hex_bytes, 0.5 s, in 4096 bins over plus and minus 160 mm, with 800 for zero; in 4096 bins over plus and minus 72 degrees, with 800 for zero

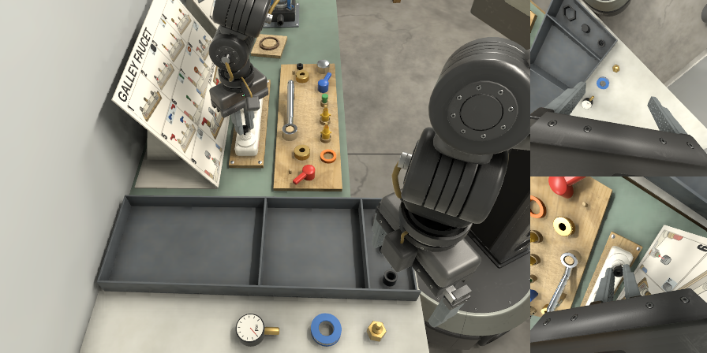R -92 669 674, 0 100 0, -82 0 -58, 17. L 147 522 242, 0 100 0, 43 0 -90, 110. Camera 761, -5 78 62, 100 7 0

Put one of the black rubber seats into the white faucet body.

800800800800800800ACC800800800800800800000
